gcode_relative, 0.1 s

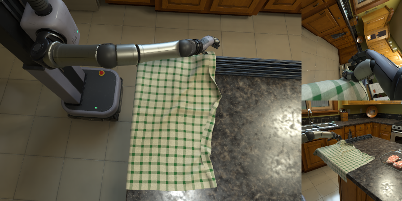R 752 -27 934, 50 4 -87, 61 70 38, 32, tips 13 17 104, 18 62 105, 3 62 105, -10 62 102. Camera 519 -581 1767, -2 32 -95, 100 7 0

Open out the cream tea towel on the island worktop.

G91 G1 X0.0 Y-0.7 Z-0.2 A0.0 B0.0 C0.0 S28.2
M100 (thumb) -0.1 4.3 0.0
M100 (index) 0.0 -4.2 0.0
M100 (middle) 0.0 -3.4 -0.6
M100 (ring) 0.0 -4.9 0.0
